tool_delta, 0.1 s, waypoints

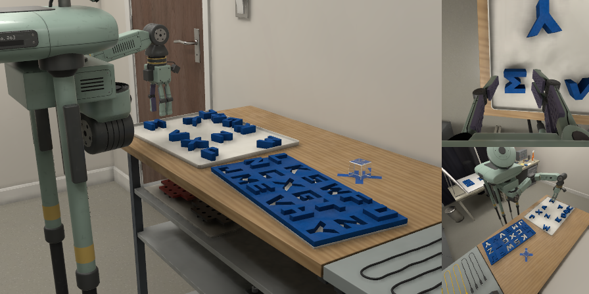R -216 449 1868, 0 100 0, 63 0 -78, 63. Base. Camera 517, -1 30 95, 100 2 0

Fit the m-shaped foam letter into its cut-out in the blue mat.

R502500524500500500500 B500500500
